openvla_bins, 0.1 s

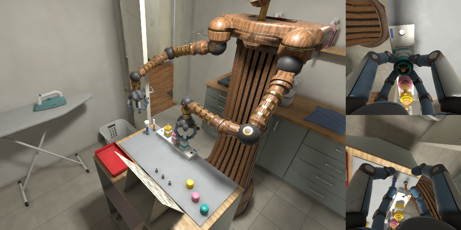R -279 -50 1574, -2 82 57, 95 -17 28, 62, tips 0 -41 179, 41 0 178, 0 41 179, -41 0 179. L 85 155 1373, -2 82 57, -11 57 -82, 44, tips 0 31 178, 31 0 178, 0 -32 178, -32 0 178. Base. Camera 1058, 2 -82 -57

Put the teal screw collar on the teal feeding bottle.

128 128 128 128 128 128 81 128 128 128 128 128 128 128 128 128 128 128 128 128 129 129 128 128 128 38 128 128 128 128 128 128 128 128 128 129 128 127 128 128 128
